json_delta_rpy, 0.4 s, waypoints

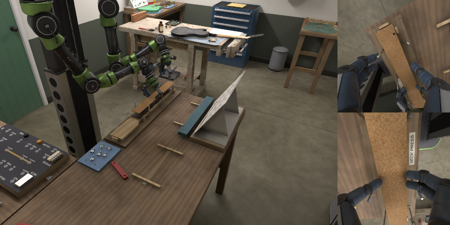R 375 218 951, 0 -1 -100, -100 0 0, 45, tips 0 -31 129, 12 31 131, -12 31 131. L 373 402 1035, 0 -1 -100, 87 -50 0, 74, tips 0 46 146, 12 -44 146, -12 -44 147. Base. Camera 1113 -940 1787, -38 73 -57, 88 48 2

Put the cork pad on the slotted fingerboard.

{"right": {"position": {"x": 0.3, "y": 0.2, "z": -5.7}, "rotation": {"roll": -0.4, "pitch": -0.3, "yaw": 0.1}, "grip": 0.24, "thumb": {"thumb_x": 0.0, "thumb_y": 9.1, "thumb_z": -3.2}, "index": {"index_x": 0.0, "index_y": -7.7, "index_z": -2.0}, "middle": {"middle_x": 0.0, "middle_y": -7.7, "middle_z": -2.8}}, "left": {"rotation": {"roll": 0.1, "pitch": 0.0, "yaw": 0.0}, "grip": 0.59, "thumb": {"thumb_x": 0.0, "thumb_y": -0.1, "thumb_z": 0.1}, "index": {"index_x": 0.0, "index_y": -0.4, "index_z": 0.0}, "middle": {"middle_x": 0.0, "middle_y": -0.4, "middle_z": 0.0}}}
